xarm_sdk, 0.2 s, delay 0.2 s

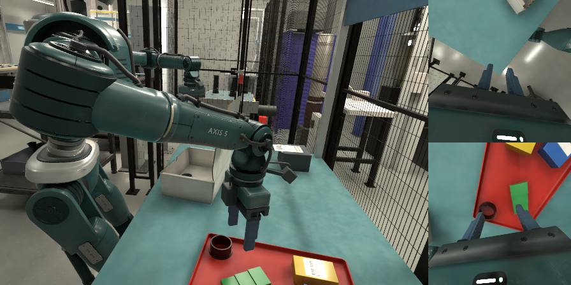R 366 -433 89, -1 0 -100, 6 -100 0, 69. L 387 235 182, 1 0 -100, -100 1 -1, 30. Base. Camera 175 -839 442, 27 90 -34, 96 -27 5
right.set_servo_cartesian([365.5, -433.0, 89.4, -179.8, 0.4, 3.7])
right.set_gripper_position(530)
left.set_servo_cartesian([387.4, 234.8, 181.6, -179.5, 0.2, -90.3])
left.set_gripper_position(229)
base.move(0.0, 0.0, 0.0)

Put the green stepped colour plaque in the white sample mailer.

right.set_servo_cartesian([390.7, -485.5, 80.6, -179.9, 0.1, 7.0])
left.set_servo_cartesian([387.4, 234.7, 181.6, -179.5, 0.2, -90.3])
base.move(0.0, 0.1, 0.0)
